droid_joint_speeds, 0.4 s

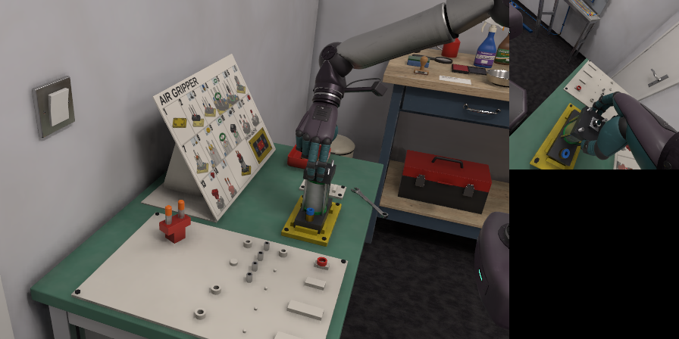R joints 37 30 25 91 25 73 -115, 493 -39 127, 1 0 -100, 0 100 0, 52, tips 15 12 124, 24 79 125, 7 79 125, -10 43 56, -22 42 51. Torso joints 634. Base. Camera 344 881 588, 27 -85 -46, -94 -33 6

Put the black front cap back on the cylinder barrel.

[0.00, 0.01, 0.00, 0.00, 0.00, 0.00, 0.00, 0.41, -0.005, -0.092, 0.020, 0.005, 0.052, 0.007, 0.001, 0.049, 0.011, 0.000, 0.000, 0.000, 0.000, 0.000, 0.000, 0.000, 0.000, 0.000, 0.000]
